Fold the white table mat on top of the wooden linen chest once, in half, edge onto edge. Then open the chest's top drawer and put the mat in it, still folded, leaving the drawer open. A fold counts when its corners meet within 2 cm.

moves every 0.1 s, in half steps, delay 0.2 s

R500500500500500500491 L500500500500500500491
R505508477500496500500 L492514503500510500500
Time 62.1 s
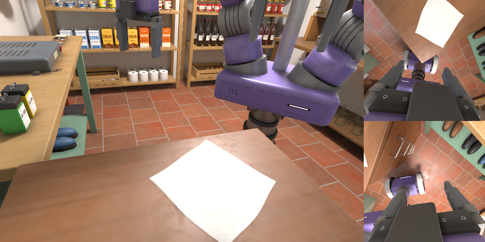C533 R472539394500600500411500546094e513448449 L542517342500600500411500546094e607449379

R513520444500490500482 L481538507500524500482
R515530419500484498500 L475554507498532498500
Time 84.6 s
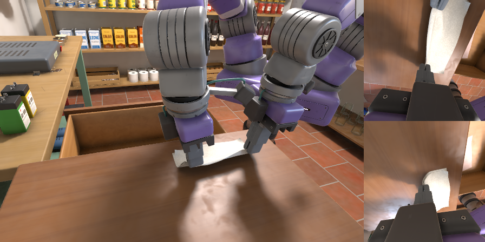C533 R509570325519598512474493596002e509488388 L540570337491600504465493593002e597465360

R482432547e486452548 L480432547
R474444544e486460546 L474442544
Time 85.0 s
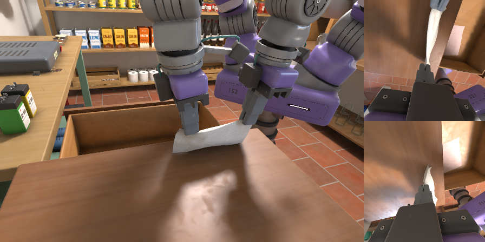C533 R506556335518598511474494596002e507476398 L536556346491600504465493593002e600458368

R424488549495500509500 L424488549494504515500
R412500550495502511500 L414498548492504517500
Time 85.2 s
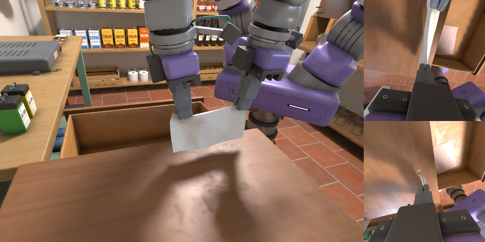C533 R501551340518598511474493596002e505472403 L532551351490599504466493594002e599456371

R408506551495502511500 L409502547492506517500
R408506551493502511500 L408506549492506517500
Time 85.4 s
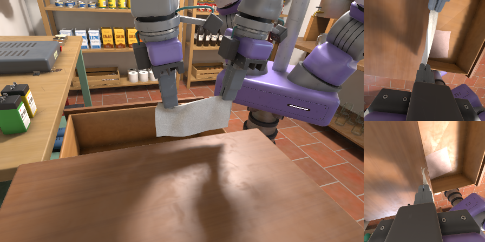C533 R493549345515598510474494596002e503469408 L524549356485599501467494594002e596456373

R406506551493502511500 L408506549492506517500
R406508551495502511500 L408504549492506517500
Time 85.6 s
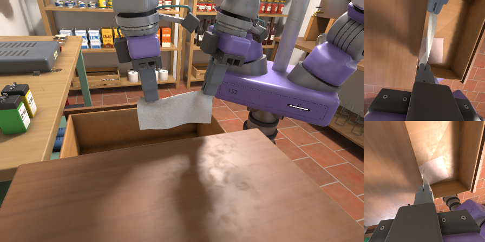C533 R486549349511599509475495597002e501468413 L516550360481598499469495595002e591457376

R408508549494502513500 L407504547492504517500
R410510549494502513500 L411508546492504517500
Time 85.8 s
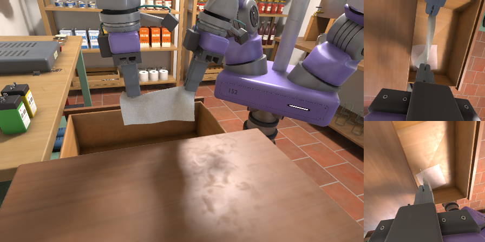C533 R473550356507600505476496597002e499467417 L503550367473596496472496596002e585459379

R414514548495502511500 L415512546490506517500
R423526545495502511500 L425524542492506517500
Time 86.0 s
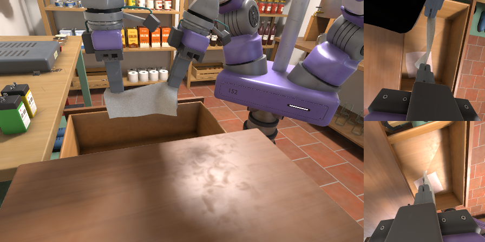C533 R462551362502600503477498597002e497467421 L493551372467594494474497596002e579462383

R435540539495502511500 L436538537494504515500
R452554531497500506500 L454554530495502509500
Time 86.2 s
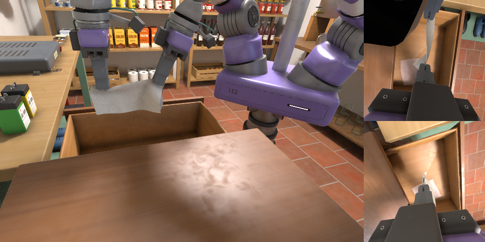C533 R453553367498600501478498597002e494468424 L483552378461592492476499597002e573465387

R465568525499500504500e471530506 L467566525
R477582521e470534502 L480582519
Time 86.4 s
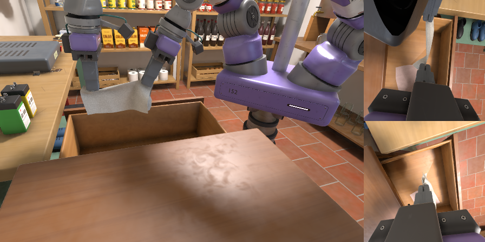C533 R445557372495600499478499598002e492469425 L476556382456589491478499598002e568468390

R488592516e475538491 L490594515
R494596515498500500500 L496598513
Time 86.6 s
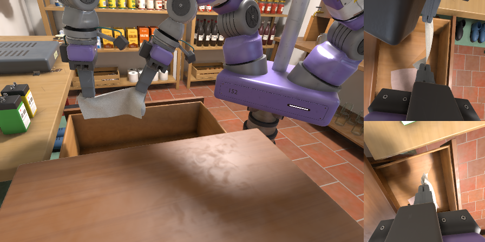C533 R441564375493600499478499598002e489472426 L472563385455589490478500598002e563473393

R496598513 L500600512
R497594508 L501596508
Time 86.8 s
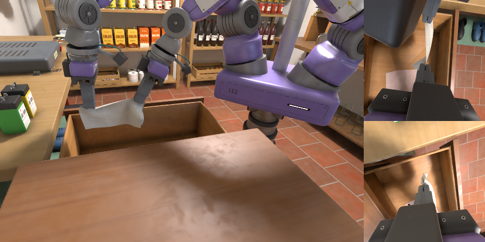C533 R440572376493600499478499598002e486477425 L471571386455589490478500598002e559479395

R499588504 L502592500
R501580494 L505582491
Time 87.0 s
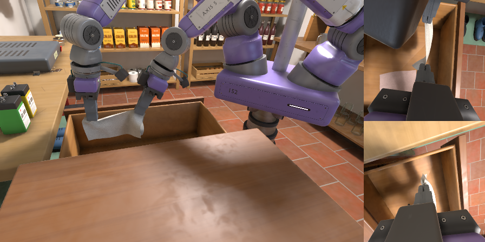C533 R439586378493600498478500598002e483482423 L470584389455588490478500598002e555485397

R504572483 L508574483
R508560471 L512562468
